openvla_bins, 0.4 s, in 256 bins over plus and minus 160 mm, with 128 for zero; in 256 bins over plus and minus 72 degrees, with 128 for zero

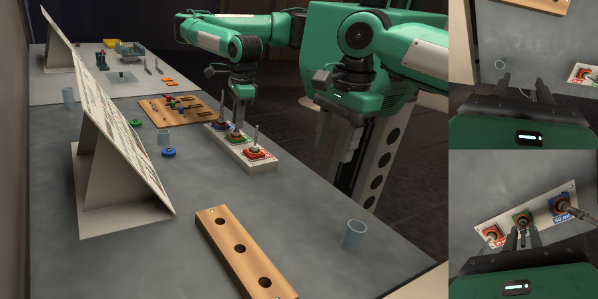R 39 -82 926, -7 88 48, -23 -48 85, 25. L 209 -4 603, -8 87 48, -47 -45 76, 57. Base. Camera 453, 7 -88 -48

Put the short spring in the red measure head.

129 108 117 128 128 128 58 128 128 128 128 128 128 132 128 128 128
